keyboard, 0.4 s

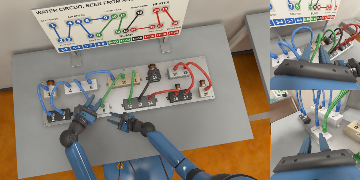R -123 1242 116, -85 42 31, 34 -1 94, 29. L -178 1074 183, 41 43 80, 89 0 -45, 29. Base. Camera 1361, 0 98 21, 100 0 0

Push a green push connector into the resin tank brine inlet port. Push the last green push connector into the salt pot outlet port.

R> d7 r8 s13 e1 L> a2 r37 s12 q1
